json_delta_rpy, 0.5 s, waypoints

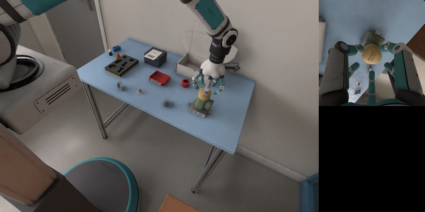R 561 -432 154, 0 0 -100, -87 50 0, 72, tips 0 -44 146, 42 -14 147, 26 35 146, -26 35 146, -41 -13 146. Base. Camera -86 -473 667, 62 27 -74, 44 -89 5

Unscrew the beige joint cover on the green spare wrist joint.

{"arm": {"position": {"x": -0.4, "y": -0.2, "z": -31.3}, "rotation": {"roll": 0.2, "pitch": 0.0, "yaw": 0.1}, "grip": 0.43, "thumb": {"thumb_x": 0.0, "thumb_y": 2.4, "thumb_z": 0.8}, "index": {"index_x": -1.4, "index_y": 0.9, "index_z": 0.4}, "middle": {"middle_x": -0.5, "middle_y": -1.9, "middle_z": 0.6}, "ring": {"ring_x": 1.6, "ring_y": -1.9, "ring_z": 0.6}, "little": {"little_x": 1.7, "little_y": 0.6, "little_z": 0.5}}, "base": {"forward": 0.0, "left": 0.2, "turn_left": 0.0}}
